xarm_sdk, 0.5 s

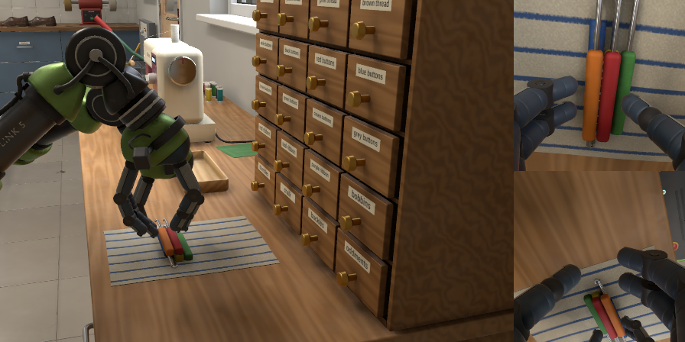R 427 -194 118, 0 0 -100, -97 26 0, 29, tips 0 -24 146, 12 23 147, -12 23 147. L 459 -44 47, 0 0 -100, 100 1 0, 35, tips 0 26 145, 12 -25 147, -12 -25 147. Base. Camera 341 -925 426, 28 91 -31, 96 -30 1
right.set_servo_cartesian([426.6, -194.2, 117.6, 179.9, 0.2, -105.2])
right.set_gripper_position(197)
right.move_thumb(0.0, -23.6, 145.6)
right.move_index(11.5, 22.8, 147.0)
right.move_middle(-11.5, 22.7, 147.0)
left.set_servo_cartesian([459.2, -44.0, 46.9, -179.8, 0.1, 90.3])
left.set_gripper_position(233)
left.move_thumb(0.0, 26.3, 145.4)
left.move_index(11.5, -25.4, 146.9)
left.move_middle(-11.5, -25.4, 147.0)
base.move(0.0, 0.0, 0.0)

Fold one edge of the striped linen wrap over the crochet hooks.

right.set_servo_cartesian([387.4, -134.6, 78.7, 172.6, -0.5, -95.7])
right.set_gripper_position(195)
right.move_thumb(0.0, -24.0, 145.7)
right.move_index(11.5, 22.6, 147.1)
right.move_middle(-11.5, 22.6, 147.1)
left.set_servo_cartesian([398.7, -6.3, 60.9, -172.7, -0.1, 90.3])
left.set_gripper_position(235)
left.move_thumb(0.0, 26.4, 145.4)
left.move_index(11.5, -25.6, 146.9)
left.move_middle(-11.5, -25.5, 146.9)
